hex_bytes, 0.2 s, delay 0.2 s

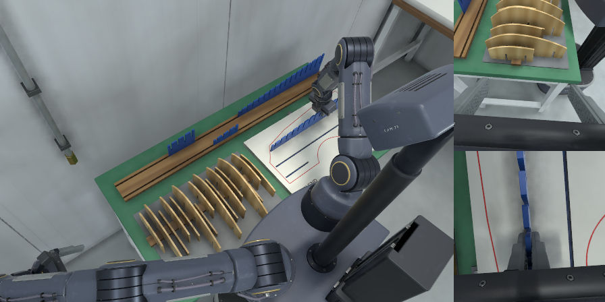R 474 1137 982, 27 94 21, 61 0 -79, 6. L -321 980 270, 61 64 46, 61 0 -79, 110. Base. Camera 1191, 5 83 56, 100 -5 0

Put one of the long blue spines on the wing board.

800800800800800800ACF800800800800800800000800800800
